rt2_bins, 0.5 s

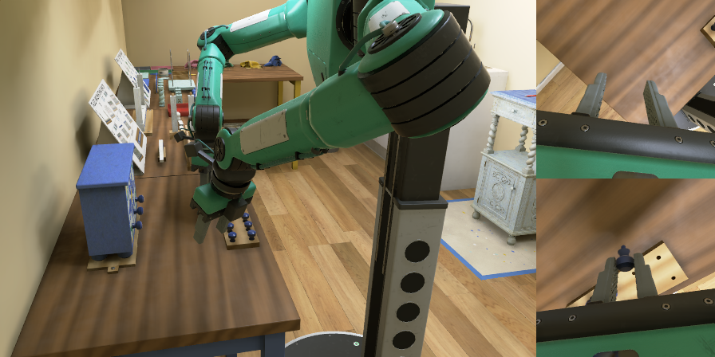R 422 -119 85, 5 1 -100, -34 -94 -3, 20. L 390 297 185, 29 -31 -90, -74 -68 0, 46. Base. Camera 343 1092 625, -7 -92 -39, -100 7 1

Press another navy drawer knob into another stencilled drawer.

0 162 128 138 110 72 161 231 128 128 128 128 128 128 148 128 128 128
